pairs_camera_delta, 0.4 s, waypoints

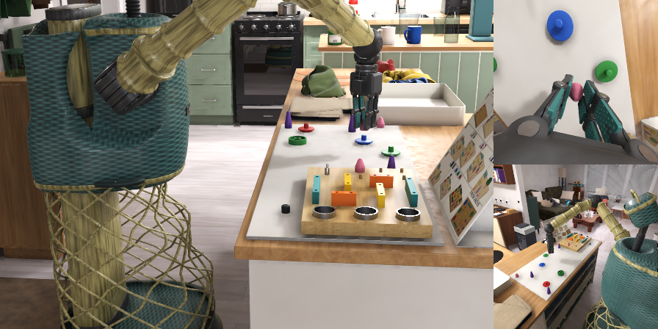R 349 -126 1908, 2 95 30, 74 19 -65, 22. Base. Camera 562, -2 -95 -30

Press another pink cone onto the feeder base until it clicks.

position x=-4 y=+46 z=-151 rotation rx=-0.4 ry=+7.7 rz=+2.8 grip=-21
